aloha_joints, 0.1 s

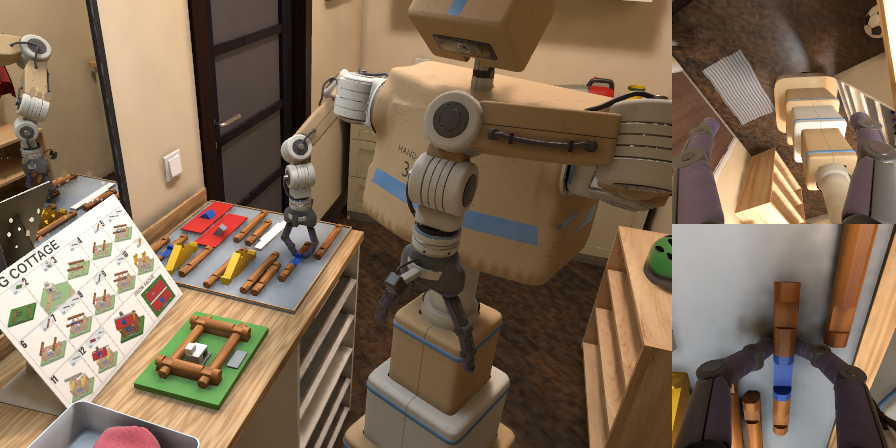R joints 102 136 -147 117 -48 -28 -50, -5 -494 25, 0 0 -100, -41 91 0, 16, tips 0 -16 146, 0 16 146. L joints 118 19 -101 100 -83 26 -100, 375 163 338, 0 0 -100, 0 -100 0, 126, tips 0 75 146, 0 -74 147. Torso joints 584. Base. Camera 908 480 841, -65 -60 -48, -69 72 3
[2.063, 0.328, -1.765, 1.751, -1.457, 0.446, -1.738, 1.00, 0.000, 0.075, 0.146, 0.000, -0.074, 0.147, 1.778, 2.377, -2.562, 2.051, -0.829, -0.494, -0.869, 0.13, 0.000, -0.016, 0.146, 0.000, 0.016, 0.146, 0.584, 0.000, 0.000, 0.000]

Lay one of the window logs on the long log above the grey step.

[2.063, 0.328, -1.765, 1.751, -1.457, 0.446, -1.738, 1.00, 0.000, 0.075, 0.146, 0.000, -0.074, 0.147, 1.755, 2.374, -2.536, 2.071, -0.840, -0.489, -0.851, 0.01, 0.000, -0.003, 0.141, 0.000, -0.003, 0.138, 0.584, 0.000, 0.000, 0.000]
